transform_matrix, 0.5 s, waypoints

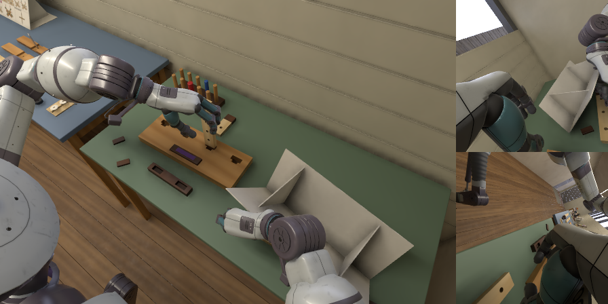R 533 -229 917, 45 21 -87, -41 91 1, 26, tips 24 26 133, 25 90 135, 9 55 92. L 619 -25 1097, 23 -28 -93, -54 76 -36, 42, tips 21 -27 153, 30 -89 154, 6 -89 154. Base. Camera 291 -370 1637, 46 36 -81, 58 -81 -3
right matrix: -0.796 -0.407 0.448 0.533 -0.348 0.914 0.210 -0.229 -0.495 0.011 -0.869 0.917; gripper: 0.026; thumb: 0.024 0.026 0.133; index: 0.025 0.090 0.135; middle: 0.009 0.055 0.092
left matrix: -0.808 -0.544 0.226 0.619 -0.589 0.758 -0.281 -0.025 -0.018 -0.360 -0.933 1.097; gripper: 0.042; thumb: 0.021 -0.027 0.153; index: 0.030 -0.089 0.154; middle: 0.006 -0.089 0.154
base: 0.000 0.000 0.000

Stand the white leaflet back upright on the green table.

right matrix: -0.792 -0.407 0.455 0.533 -0.347 0.913 0.213 -0.229 -0.502 0.010 -0.865 0.918; index: 0.024 0.090 0.135; middle: 0.009 0.054 0.092
left matrix: -0.673 -0.736 0.078 0.591 -0.676 0.569 -0.469 -0.100 0.301 -0.368 -0.880 1.054; gripper: 0.044; thumb: 0.022 -0.026 0.153; index: 0.029 -0.090 0.154
